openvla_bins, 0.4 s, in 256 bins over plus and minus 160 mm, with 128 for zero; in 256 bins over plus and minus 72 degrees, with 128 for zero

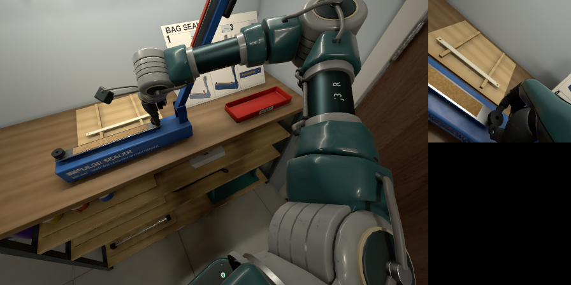R -185 -73 545, 0 64 77, -52 -65 55, 10, tips 15 30 124, 15 66 125, 7 44 67, -10 40 59, -21 40 53. Base. Camera 471, 0 -64 -77

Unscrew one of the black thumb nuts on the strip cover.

127 127 129 128 95 90 0 128 128 128 128 128 128 128 128 126 128 129 127 128 129 126 128 128 128
